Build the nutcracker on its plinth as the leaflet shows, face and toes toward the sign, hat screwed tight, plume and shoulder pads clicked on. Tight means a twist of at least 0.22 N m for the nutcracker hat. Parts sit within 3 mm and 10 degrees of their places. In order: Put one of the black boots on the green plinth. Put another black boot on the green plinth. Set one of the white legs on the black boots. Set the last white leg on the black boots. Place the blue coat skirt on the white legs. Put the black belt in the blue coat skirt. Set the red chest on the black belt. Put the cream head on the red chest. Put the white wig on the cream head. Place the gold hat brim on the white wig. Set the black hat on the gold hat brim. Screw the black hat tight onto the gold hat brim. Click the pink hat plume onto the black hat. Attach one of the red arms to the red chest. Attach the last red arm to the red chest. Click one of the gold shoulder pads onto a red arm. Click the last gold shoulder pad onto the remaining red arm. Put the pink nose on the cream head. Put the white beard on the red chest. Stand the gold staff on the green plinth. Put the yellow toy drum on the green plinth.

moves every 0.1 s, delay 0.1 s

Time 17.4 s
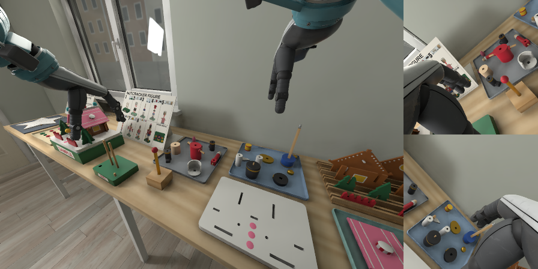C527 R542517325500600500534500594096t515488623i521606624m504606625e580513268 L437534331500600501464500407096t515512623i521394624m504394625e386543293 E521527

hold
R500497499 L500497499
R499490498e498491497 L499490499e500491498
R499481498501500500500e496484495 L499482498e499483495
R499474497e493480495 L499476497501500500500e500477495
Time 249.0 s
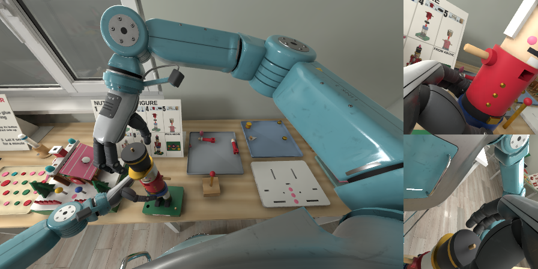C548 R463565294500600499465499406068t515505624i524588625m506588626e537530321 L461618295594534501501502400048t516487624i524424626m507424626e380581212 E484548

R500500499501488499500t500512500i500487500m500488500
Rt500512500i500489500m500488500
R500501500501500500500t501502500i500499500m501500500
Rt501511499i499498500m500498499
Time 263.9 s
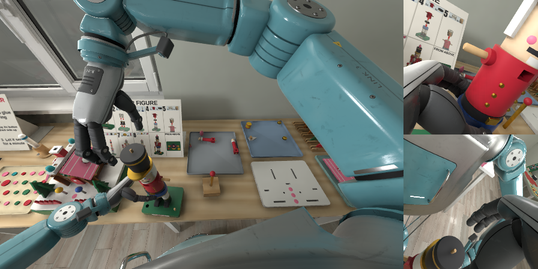C548 R462554294500600501468501405076t515501624i524593626m506593625e536517317 L461618295594534501501501400045t514485624i523426625m507425625e380581212 E484548

R502496505 Lt501493500i500503500m500503500
R505492513t500502500m500498500 Lt500499500i500501500m501500500
R511500526t500508500i500494500m500493500 Lt500499500i500499500m500499500
R516515537t500513500i500489500m500488500 L500500500t500500499i500499500
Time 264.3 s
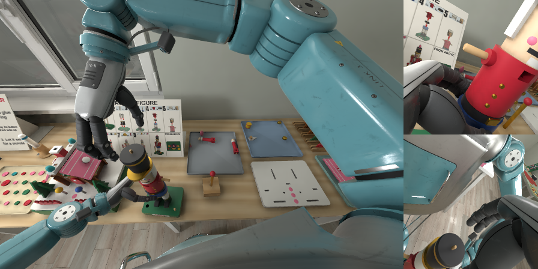C548 R463552297500600501468501405076t515501624i524592626m506592625e536516317 L461618296594534501501502400049t514488625i524424626m507424626e380581212 E484548

R518525543t500512500i500490500m500488500e513515508 L491497500t501500500i500498500m500499500
R518528543t500511500i500490500m500488500 L478492500500500501500t500503500i500496500m500496500
R517529541t500508500i500490500m500495500 L464485500502502503500t501508500i500488499m500488499
R517530541t500502500i500495500m500495500 L457479499505505506500t501498500i500498500m500498500
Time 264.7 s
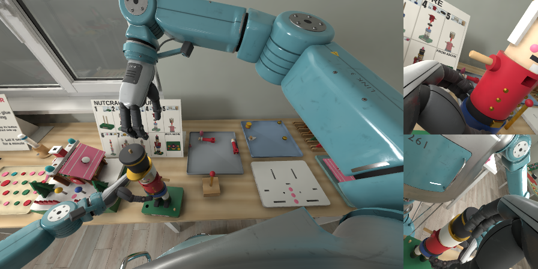C548 R469561314500600500468500405050t515515624i524581626m506579625e541522321 L456617295594535501501502400053t514489624i524422626m507422626e379579210 E484548

R517530541t500502500i500496500 L460469496508507510500t501495500i500502500
R517532540 L468460493510509513500t500493500m500506500e484457492
R517533538503505502500t501508499i499494499m500496499 L474454492511510514500e486454493
R517532537506511504500t500502500i500499500m500499500 L476453491511510514500e490455492
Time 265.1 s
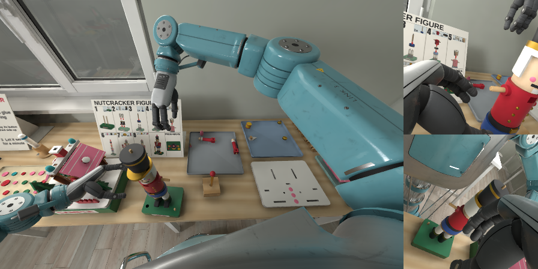C548 R477574331500600500468500405040t515519624i524574626m506574625e543531322 L440604294588548497490511401053t515488624i524420626m507419626e373564206 E484548

R517533537508515506500 L478453490511510513500t500499500
R517534536509518507500 L478453491510510513500
R516535535509520507500i500501500m500501500e535514502 L479455491510510513500
R516535535509520508500e532514501 L481460492509509512500
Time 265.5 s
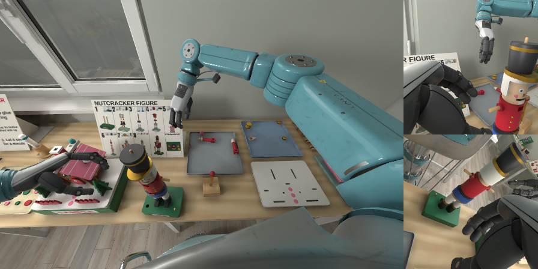C548 R484589348493599511449505414036t515521624i524573626m506573625e553539325 L429585290575566494473523407051t515486624i524420626m507421625e370545202 E484548

R516536535509519508500e529517499 L488475495506505507500
R515537534509519508500 L496491498502502502500
R514538533510520508500
R514538532510520508500 L500500500
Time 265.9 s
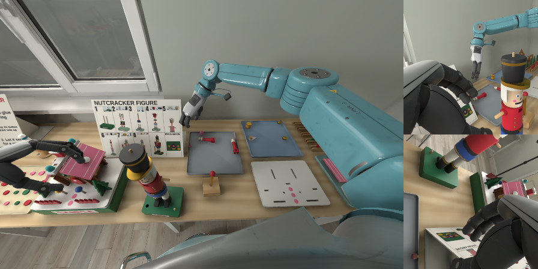C548 R490604364487596526426508434037t515521624i524573626m506573625e565546325 L424573287566575495462528412051t515486624i524420626m507421625e370536199 E484548

R515538532509520508500
R514538532509519508500
R513540531510520508500e505523494
R512542529510520507500
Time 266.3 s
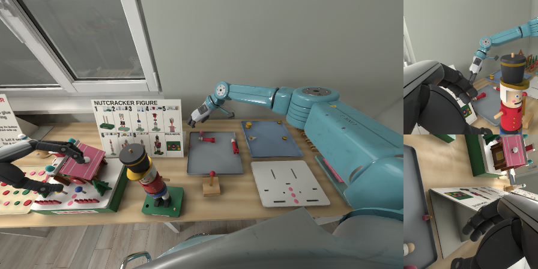C548 R496621378487590542409506459037t515521624i524573626m506573625e572556322 L424573287566575495462528412051t515486624i524420626m507421625e370536199 E484548

R508540520508516506500
R503537509506512505500
R500523503504507503500
R499509501502503502500
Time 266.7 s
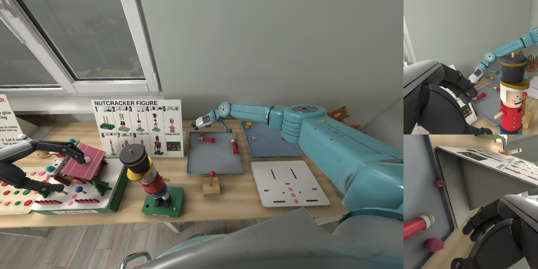C548 R500638388491583555402501482037t515521624i524573626m506573625e571567319 L424574287567574495462527412051t515486624i524420626m507421625e370536199 E484548

hold
R499500499500500500500
hold
R500500500
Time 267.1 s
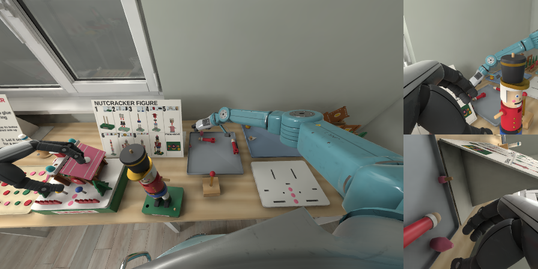C548 R500640388491582556401500485037t515521624i524573626m506573625e571569318 L424574287567574495462527412051t515486624i524420626m507421625e370536199 E484548

hold
hold
hold
Re501509496
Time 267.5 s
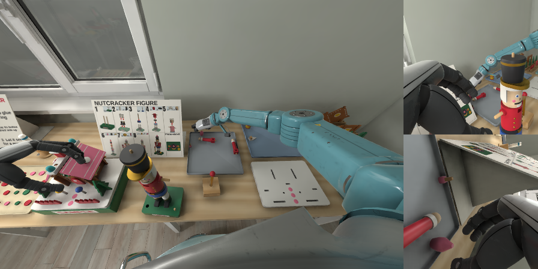C548 R500640388491582556401500485037t515521624i524573626m506573625e571569318 L424574287567574495462527412051t515486624i524420626m507421625e370536199 E484548

Re501515493
Re501516493
Re499515493
Re498516492
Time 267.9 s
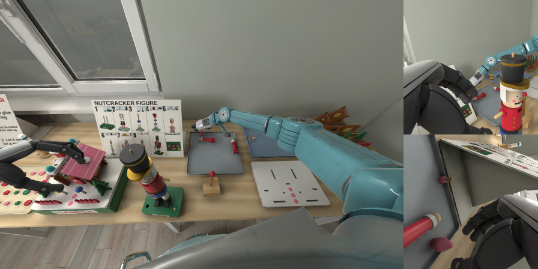C548 R500640388491582556401500485037t515521624i524573626m506573625e571574316 L424574287567574495462527412051t515486624i524420626m507421625e370536199 E484548

Re497516491
R500500500e495517491
Re494516491
Re492516491
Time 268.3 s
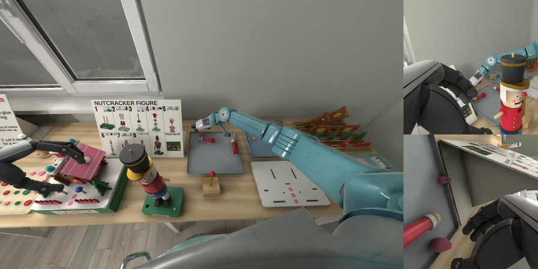C548 R500640388491582556401500485037t515521624i524573626m506573625e570581312 L424574287567574495462527412051t515486624i524420626m507421625e370536199 E484548

Re491515490
Re489514490
Re490512492
R500501500
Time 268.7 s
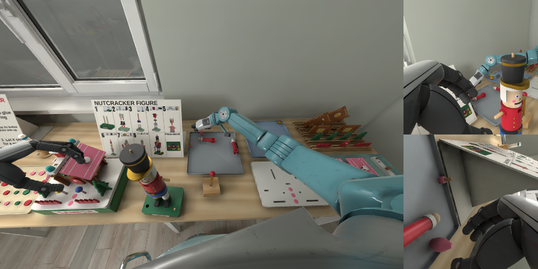C548 R500640388491582556401499485037t515521624i524573626m506573625e566587308 L424574287567574495462528412051t515486624i524420626m507421625e370536199 E484548

hold
hold
R500501500
R500509501
R499518501501500500500
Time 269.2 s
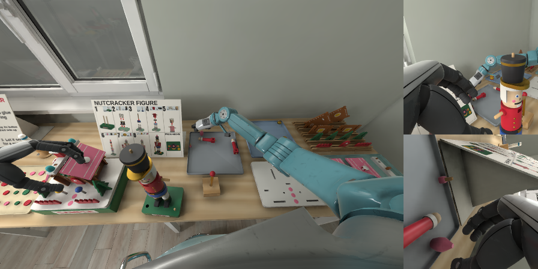C548 R500640388491582556401500485037t515521624i524573626m506573625e564589307 L424574287567574495462528412051t515486624i524420626m507421625e370536199 E484548

R499519500
R500516500
R500512500
R501508500
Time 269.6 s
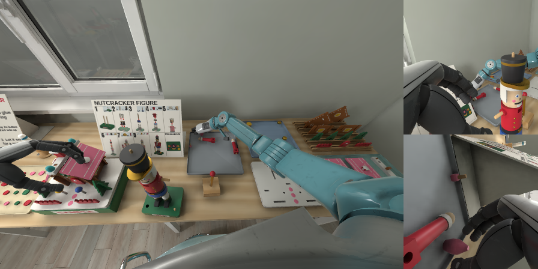C548 R500647388491582557401500485037t515521624i524573626m506573625e561590307 L424574287567574495462527412051t515486624i524420626m507421625e370536199 E484548

R500504500
Rt500503500i500496500m500497500
Rt500509500i500491500m500492500
R500501500t500512500i500487500m500488500
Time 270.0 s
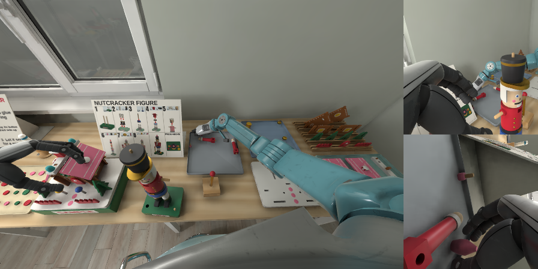C548 R500650388491582557401500485036t515521624i524572626m506573625e559590306 L424574287567574495462527412051t515486624i524420626m507421625e370536199 E484548

Rt500511500i500491500m500488500
Rt500504500i500493500m500495500
Rt500500499i500497499m500499499
R500499500t501505498i499496499m500498499
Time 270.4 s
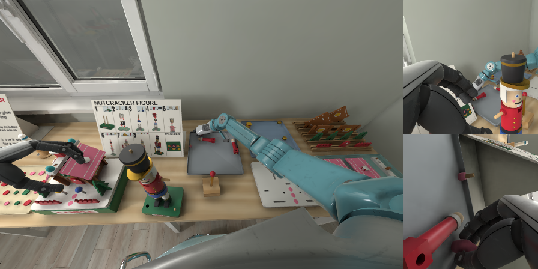C548 R500650388491582557401500485017t515530625i524562626m506562626e559590306 L424574287567574495462527412051t515486624i524420626m507421625e370536199 E484548

R500497500t501511497i499495498m500496498
R501494500t502513496i499494498
R501491500t501512497m500496498
R500488500t501512497i499493498m500495498
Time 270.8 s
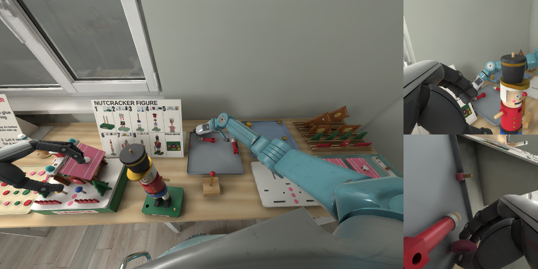C548 R500649388491582557401500485015t515531624i524561626m506561625e560590306 L424574287567574495462527412051t515486624i524420626m507421625e370536199 E484548

R500487500
R500488500
R500493500
R500497500
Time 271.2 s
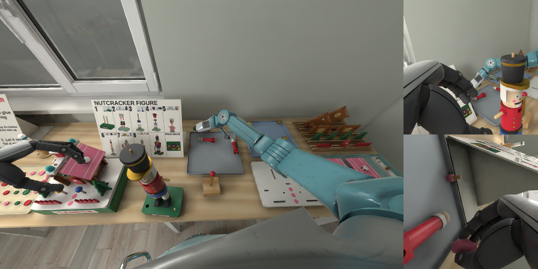C548 R500644388491582557401500485015t515531624i524561626m507561625e563589307 L424574287567574495462528412051t515486624i524420626m507421625e370536199 E484548

hold
hold
R499488497500498500500
R498474493499495500500
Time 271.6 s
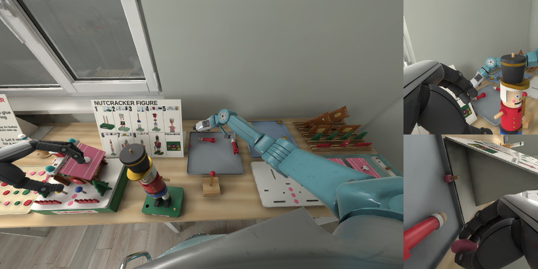C548 R500643388491582557401500485015t515531624i524561626m507561625e563589307 L424574287567574495462528412051t515486624i524420626m507421625e370536199 E484548

R494465484499491500500
R489461475499489500500
R487461469498489500500
R487461468498489500500
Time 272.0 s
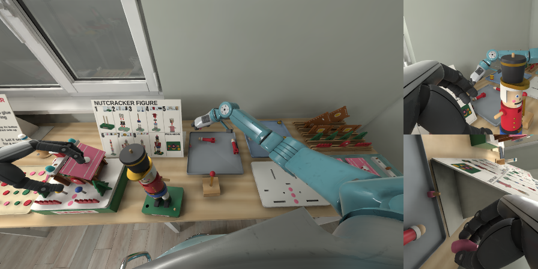C548 R498629381485582555403500474015t515531624i524561626m507561625e570588307 L424574287567574495462527412051t515486624i524420626m507421625e370536199 E484548

R487461468498488500500
R486460468498488500500
R487461468498488500500t503512497
R487461467498488500500
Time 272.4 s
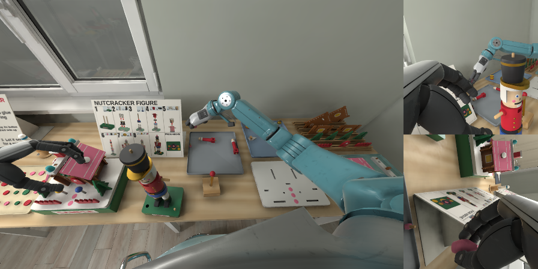C548 R493614369478583551408500460015t515531624i524560626m507561625e574585308 L424574287567574495462528412051t515486624i524420626m507421625e370536199 E484548

R487462466498488500500
R486463466498489500500
R486463465498489501500
R485463465498488501500
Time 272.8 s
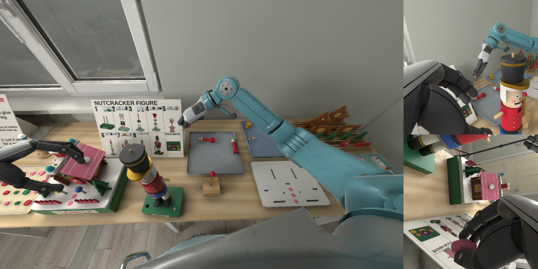C548 R486596352469584544417499444015t516531624i524561626m507561625e574581311 L424574287567574495462527412051t515486624i524420626m507421625e370536199 E484548

R485464466498488500500
R484465466498488500500
R485465465499488500500
R485466463499488500500
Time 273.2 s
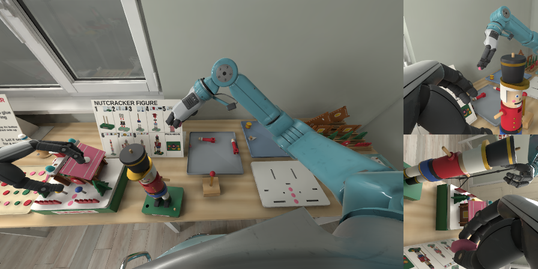C548 R480580337462585536428497430014t516531624i524561626m507561625e568576315 L424574287567574495462527412051t515486624i524420626m507421625e370536199 E484548

R485468463498489500500
R484469463498489500500
R483469462498489500500
R482470462498488500500
